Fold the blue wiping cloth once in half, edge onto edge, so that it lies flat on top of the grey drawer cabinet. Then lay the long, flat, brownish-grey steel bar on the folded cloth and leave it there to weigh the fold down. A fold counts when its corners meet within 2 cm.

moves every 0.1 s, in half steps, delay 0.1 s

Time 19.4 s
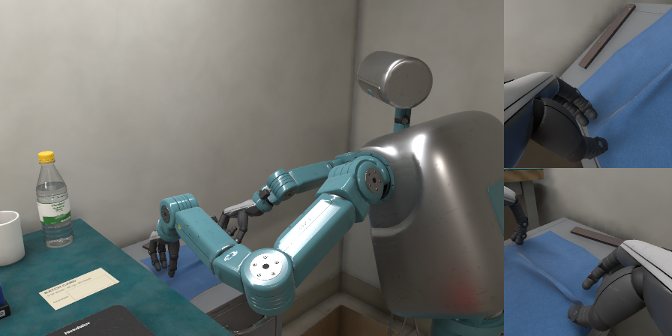C519 R481651535469582452416500554017t515524624i515569625m506543574e576613588 L445650503500600500565500424029t515475625i521432626m504431625e507614431

R502516500
hold
hold
hold
L502504500
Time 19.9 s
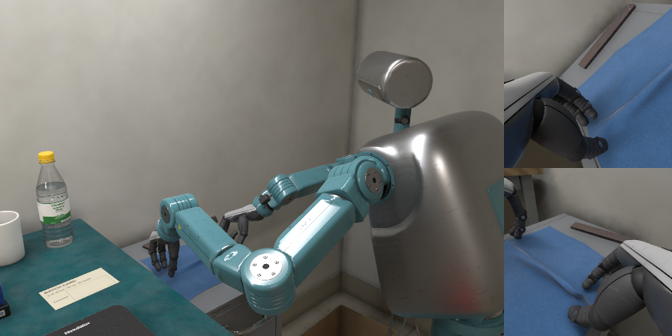C519 R481653535469582452416500554017t515524624i515569625m506543574e577614587 L445650503500600500565500424029t515475625i521432626m504431625e507614431

L502512502
L504516502
L504518502502500498500
L504516502
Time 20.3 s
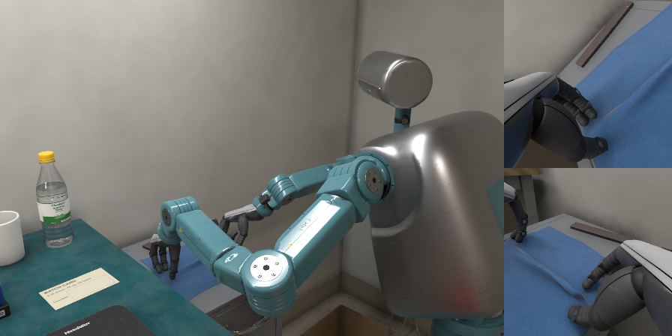C519 R481653535469582452416500554017t515524624i515569625m506543574e577614587 L446653504500600500565500424029t515475625i521432626m504431625e507616431

L502512502
Li500499500
L500510500m500499500
L500508498t502499500i500498500
hold
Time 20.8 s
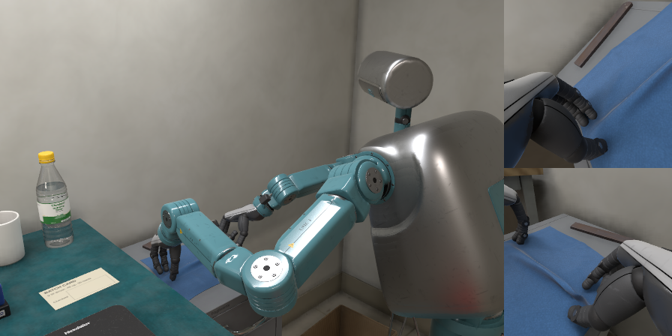C519 R481653535469582452416500554017t515524624i515569625m506543574e577614587 L446653504500600500564500424030t514476624i521431625m504431625e507615431

R498500500
L502508500t502499500
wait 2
Rt500503500i500498500 Lt501497500i500502500m500502500
Rt500505500i500496500 Lt501495500i500505500m500504500
Ri500496500 L500506500m500504500
Rt500504500i500496500 Lt500495500i500505500m500504500
